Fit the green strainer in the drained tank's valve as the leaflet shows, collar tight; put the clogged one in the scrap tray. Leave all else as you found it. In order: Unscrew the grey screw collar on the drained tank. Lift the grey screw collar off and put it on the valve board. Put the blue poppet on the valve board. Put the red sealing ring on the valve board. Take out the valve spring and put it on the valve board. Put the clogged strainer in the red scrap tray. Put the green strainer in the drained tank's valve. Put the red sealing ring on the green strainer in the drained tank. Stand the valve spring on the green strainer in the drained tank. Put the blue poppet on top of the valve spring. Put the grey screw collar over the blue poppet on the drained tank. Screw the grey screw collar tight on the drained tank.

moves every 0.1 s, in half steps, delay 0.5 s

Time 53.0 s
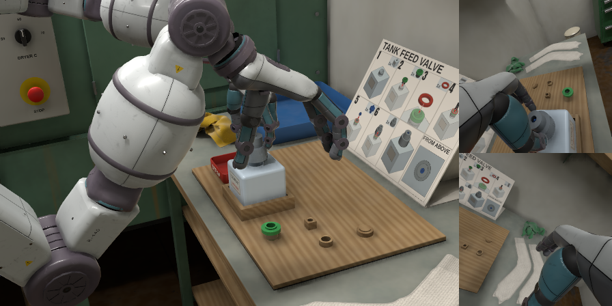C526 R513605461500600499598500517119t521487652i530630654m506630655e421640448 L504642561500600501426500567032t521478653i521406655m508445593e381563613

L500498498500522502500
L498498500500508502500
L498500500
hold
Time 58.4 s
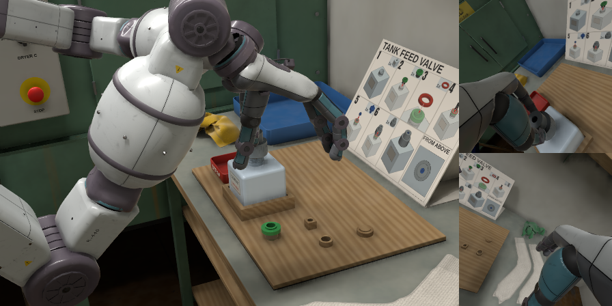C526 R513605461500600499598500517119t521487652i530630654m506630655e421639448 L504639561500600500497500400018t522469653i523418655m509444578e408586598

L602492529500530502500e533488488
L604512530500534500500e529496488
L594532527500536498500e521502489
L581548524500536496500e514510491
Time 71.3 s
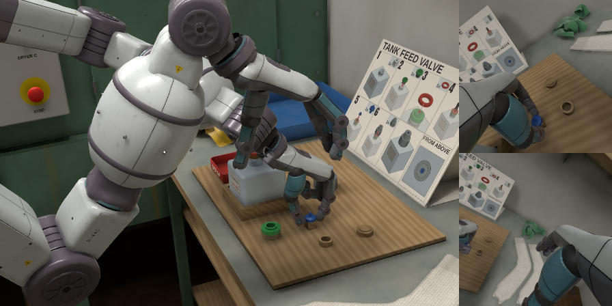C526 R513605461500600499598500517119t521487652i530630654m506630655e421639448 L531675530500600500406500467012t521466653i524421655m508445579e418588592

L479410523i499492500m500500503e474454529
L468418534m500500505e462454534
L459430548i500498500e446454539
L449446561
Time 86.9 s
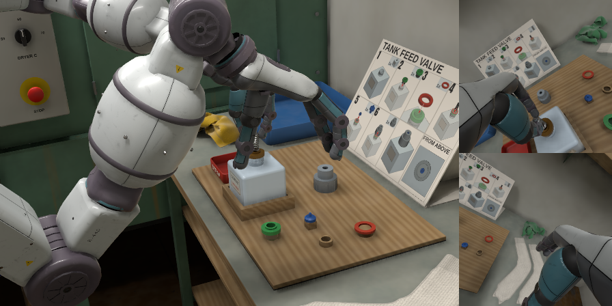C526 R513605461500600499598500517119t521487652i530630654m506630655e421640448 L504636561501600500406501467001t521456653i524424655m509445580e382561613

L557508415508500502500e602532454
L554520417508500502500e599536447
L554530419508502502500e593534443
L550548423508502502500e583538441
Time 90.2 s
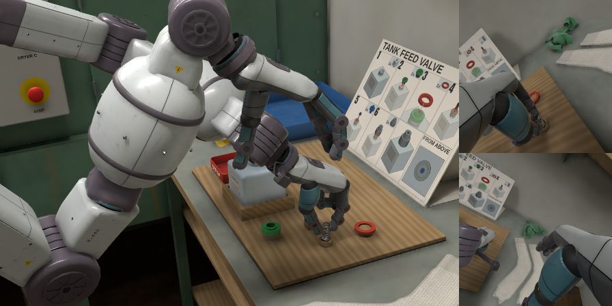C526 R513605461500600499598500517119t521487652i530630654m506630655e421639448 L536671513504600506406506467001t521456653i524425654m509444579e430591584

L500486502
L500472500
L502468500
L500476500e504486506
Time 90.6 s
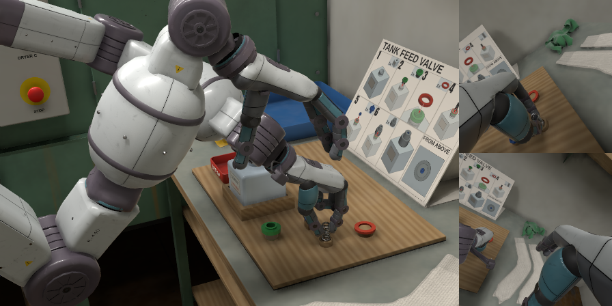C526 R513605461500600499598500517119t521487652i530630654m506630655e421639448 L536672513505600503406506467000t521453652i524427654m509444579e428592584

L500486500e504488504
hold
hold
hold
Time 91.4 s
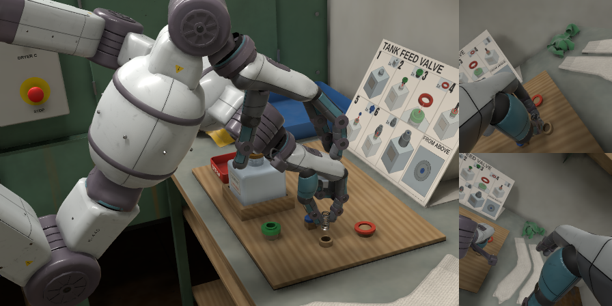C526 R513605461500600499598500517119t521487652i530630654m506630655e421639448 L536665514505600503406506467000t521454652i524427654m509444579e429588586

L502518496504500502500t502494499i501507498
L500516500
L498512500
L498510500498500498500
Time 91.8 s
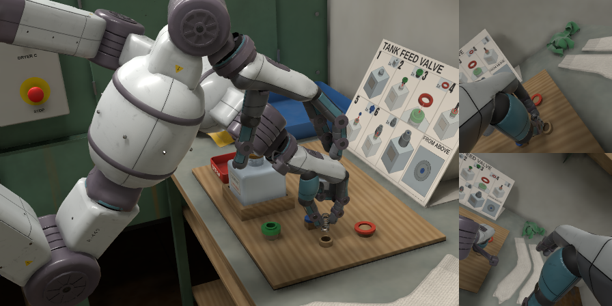C526 R513605461500600499598500517119t521487652i530630654m506630655e421639448 L536667514504600505406505467000t521454652i524426654m509444579e430589585

L498510504488500495500t501492498i501508498
L496510508480498493500
L497508510478498493500
L496506508482500493500e473498519
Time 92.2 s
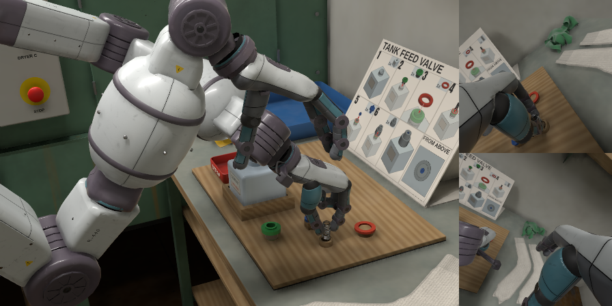C526 R513605461500600499598500517119t521487652i530630654m506630655e421639448 L536671513503600508406505467000t522455653i524426654m509444579e431591582

L498506504
hold
hold
hold
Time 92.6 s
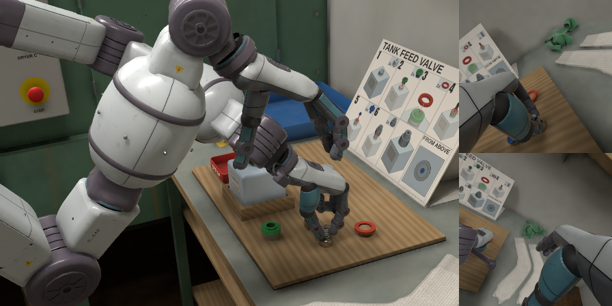C526 R514605461500600499598500517119t521487652i530630654m506630655e421639448 L536673513505600501406505467000t522455653i524426654m509444579e428592584

L500498500t501494498i501506498
Lt500498499i500502499
Lt500501500i500499500
hold
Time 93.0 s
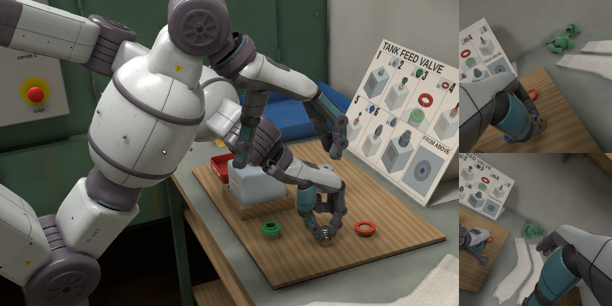C526 R513605461500600499598500517119t521487652i530630654m506630655e421639448 L536674514508599493406505466000t522455653i524426654m509444579e424592587

Lt500501500i500499500
L500496500i500499500
L500480500t500503500i499497500
L500462500i499498500m500500501
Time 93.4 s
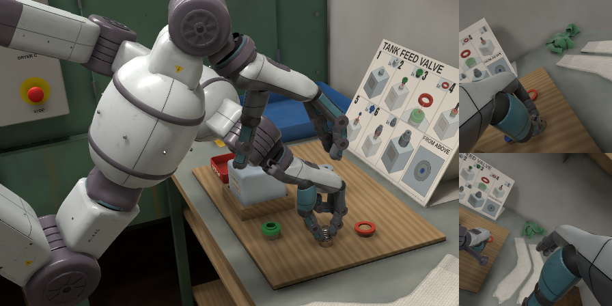C526 R513605461500600499598500517119t521487652i530630654m506630655e421639448 L536674514508599493406505466000t522455653i524426654m509444579e424592587

L498442504t500506500i499496500m500500502
L494426508500500502500t500509500i499493500m500502505e499462520
L485412521502500504500t500511500i499490500m500501509e492450530
L476408535t500512500i499488500m500500506e478446537
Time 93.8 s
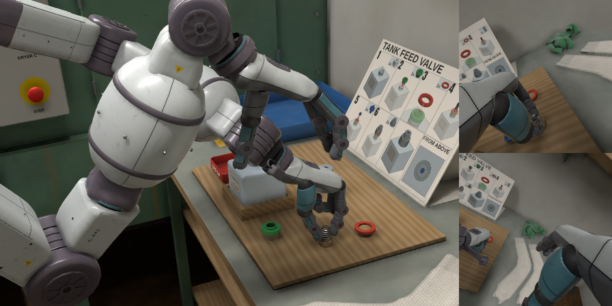C526 R513605461500600499598500517119t521487652i530630654m506630655e421640448 L536674514508599493406505466003t522457653i524424655m509444579e424592587

L463422556502502504500t500512500i499488500m500499505e458446546
L452436573504502506500t500509500e443446549
L444456583504500508500m500501505e431452550
L443468587504500506500i499500500e424454546
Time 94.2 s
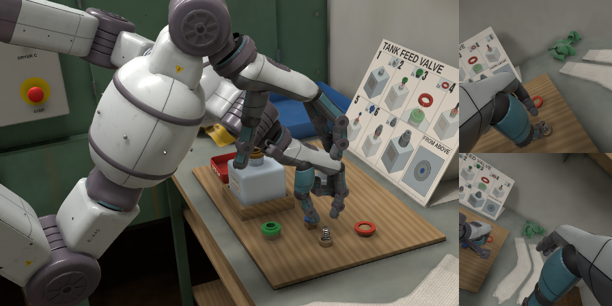C526 R513605461500600499598500517119t521487652i530630654m506630655e421640448 L535662515508599493406505466011t522463653i523419655m509445581e424587590

L441484587504500506500i500501500e420460542
L445488587e420462536
L448496579502500504500e426466530
L454500569502500504500
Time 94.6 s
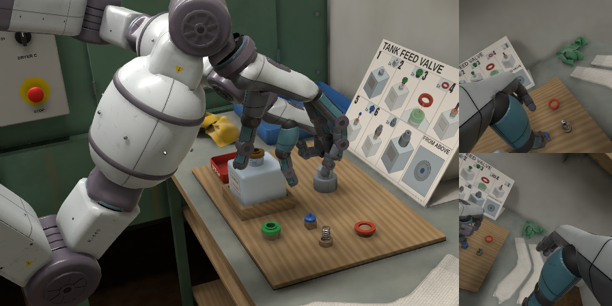C526 R513605461500600499598500517119t521487652i530630654m506630655e421640448 L528645526506600495406504467032t522477653i522404655m509445589e415576599

L461500558502500504500
L469500548
L476502535
L483504525500500502500
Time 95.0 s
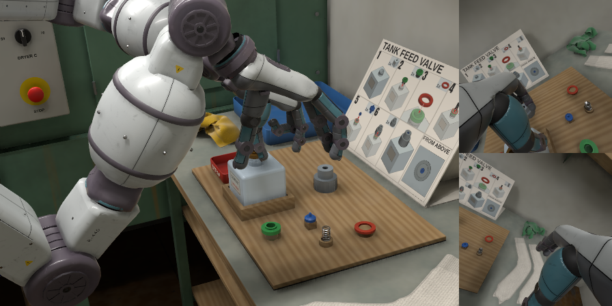C526 R513605461500600500598500517119t521487652i530630654m506630655e421639448 L515640544503600498406502467034t521480653i521404655m509446593e398567608

L491502515
hold
hold
hold
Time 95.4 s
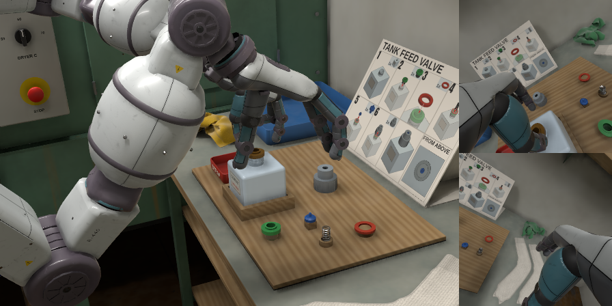C526 R513605461500600499598500517119t521487652i530630654m506630655e421640449 L506640558501600500406501467034t522480653i522404655m509446593e386562613

L502510500
L502520500
L502526498
L502526500
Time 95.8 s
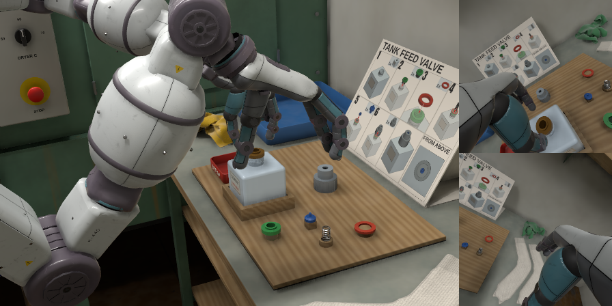C526 R513605461500600499598500517119t521487652i530630654m506630655e421640448 L504640561500600500406500467034t522480653i522404655m509446593e382560613

L502526500
L500522500
L500516498
L500512500
hold
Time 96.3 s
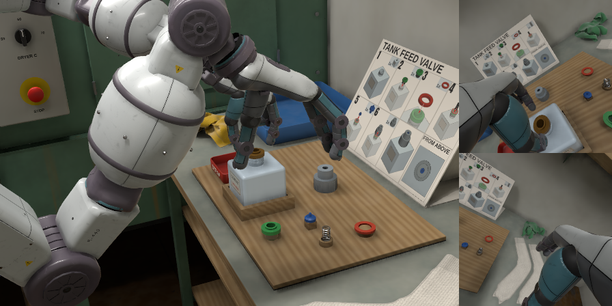C526 R513605461500600499598500517119t521487652i530630654m506630655e421640448 L504644561500600500406500467034t522480653i522404655m509446593e383562613

hold
Lt500498500i500502500
Lt500495500i500505500
hold
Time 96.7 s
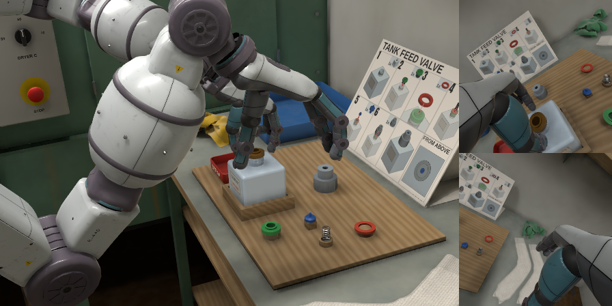C526 R513605461500600499598500517119t521487652i530630654m506630655e421640448 L505649561500600500406500467034t522480653i522404655m509446593e384564613

Lt500495500i501505500
Lt500496500i501505500
Lt500496500i501505500
Lt499496500i500505500
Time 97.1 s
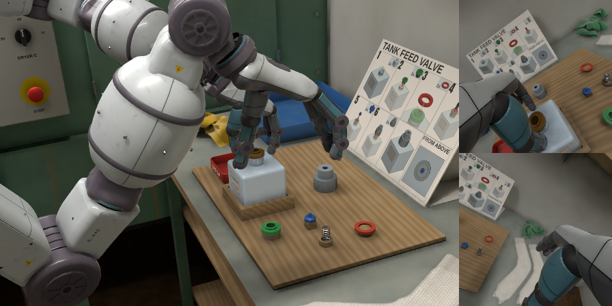C526 R513605461500600499598500517119t521487652i530630654m506630655e421640448 L505649561500600500406500467033t522479653i522405655m509446593e384564612

Lt500501500i500504500
Lt500501500i500505500
Lt500496499i500502499
Lt501491499i501504499m500500497
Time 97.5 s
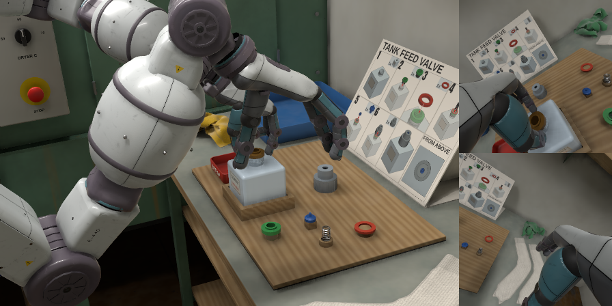C526 R513605461500600499598500517119t521487652i530630654m506630655e421640448 L505649561500600500406500467024t522473653i523412655m509446593e384564612

Lt501488498i501507498m500501496
hold
Li501509498m500500496
Lm500500496
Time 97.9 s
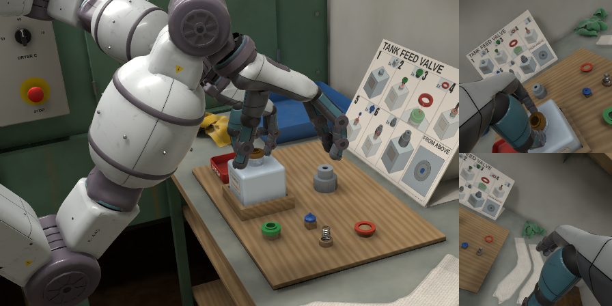C526 R513605461500600499598500517119t521487652i530630654m506630655e421640448 L505649561500600500406500467022t521474654i523416655m509446593e384564612

Lm500500496
Lm500500496
L500498500
L500482500m500500496
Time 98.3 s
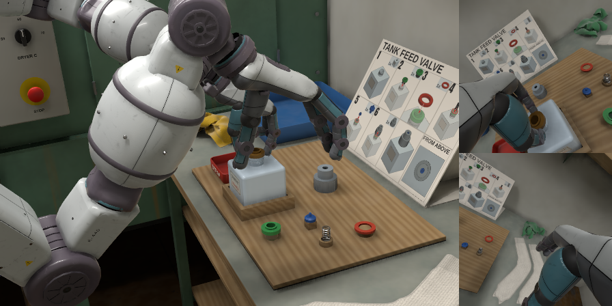C526 R513605461500600499598500517119t521487652i530630654m506630655e421640448 L505649561500600500406500467019t522470653i523416654m509447589e384564612

L500462500
L500444504500498500500e492474506
L497436512500494500500m500498498e490470507
L486450545500486500500e472472507
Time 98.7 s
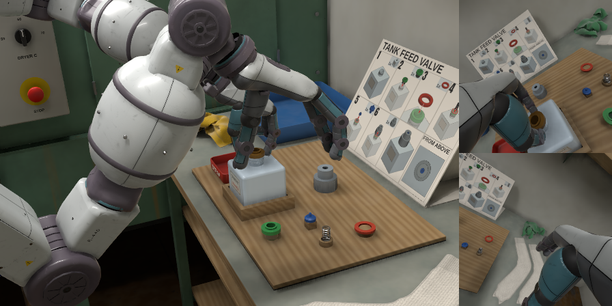C526 R513605461500600499598500517119t521487652i530630654m506630655e421640448 L505649561500600500406500467019t522470653i523416654m509446583e384564612

L474472578500480502500e456472508
L469492596500476500500
L469508600500474500500
L471528596500472502500
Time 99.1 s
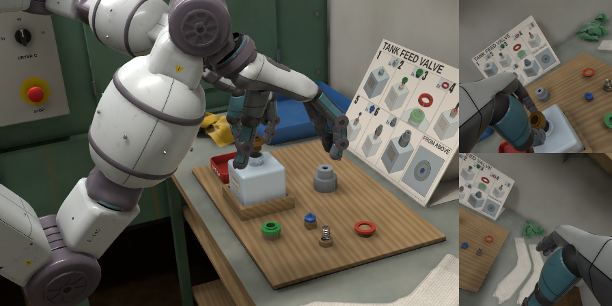C526 R513605461500600499598500517119t521487652i530630654m506630655e421640448 L505640562501600500406500466019t522470653i523416654m509446580e383561613

L475540587500470500500
L480558573502472500500
L483570559502474500500
L488574539502478500500
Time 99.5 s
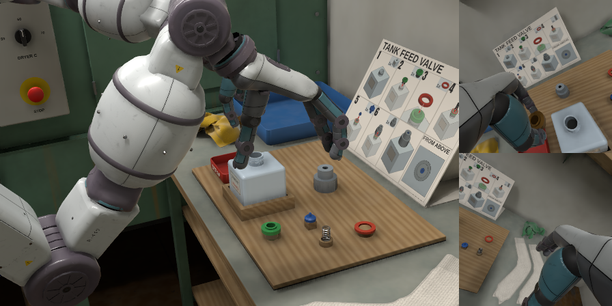C526 R513605461500600499598500517119t521487652i530630654m506630655e421639448 L499635578501600500412500452020t522470653i523416654m509444579e374555615

L491572525502482500500
L495564512502486500500e522520497
L498552506502490500500
L500538504502494500500
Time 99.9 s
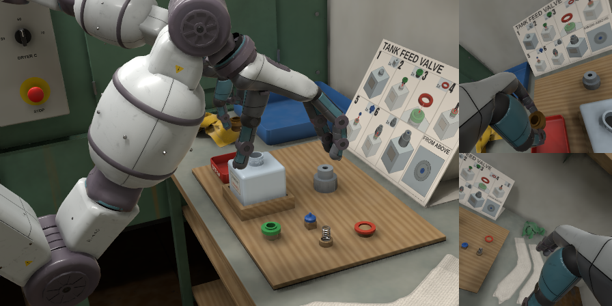C526 R513605461500600499598500517119t521487652i530630654m506630655e421639448 L494645596500600499424500435020t522470653i523416654m509444579e369554615

L498530500500496500500
L498516500
hold
L500500500
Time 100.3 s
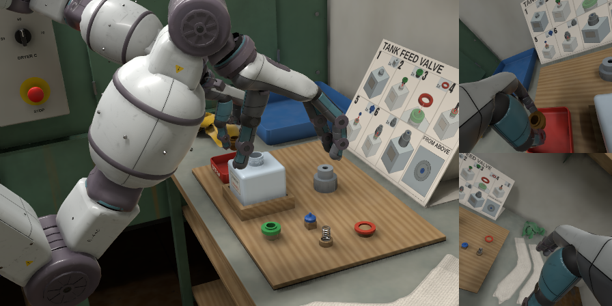C526 R513605461500600499598500517119t521487652i530630654m506630655e421640448 L492660601500600500433500426020t522470653i523416654m509444579e372559615

hold
hold
L502502498
L504506496
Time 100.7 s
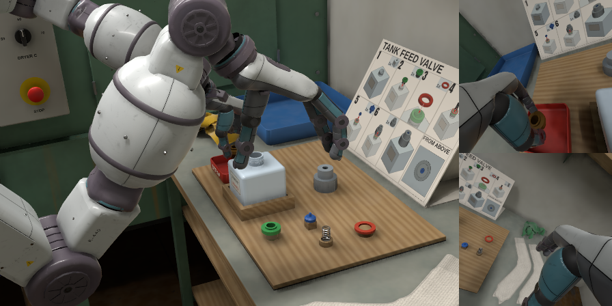C526 R513605461500600499598500517119t521487652i530630654m506630655e421640449 L492665601501600500435500424020t522470653i523416654m509444579e374561614

L502510498
L500514498
L500518500
L502520500
L502520500
L500520500
